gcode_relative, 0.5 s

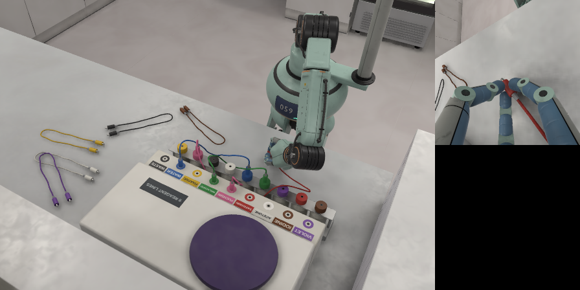R 421 65 30, -48 -57 -67, 43 51 -75, 10, tips 0 -13 146, 12 3 149, -12 3 149. Base. Camera 1360 392 1027, -62 -35 -70, -50 86 1

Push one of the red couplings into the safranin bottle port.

G91 G1 X6.9 Y6.5 Z70.1 A2.2 B-8.2 C-0.7 S0.3
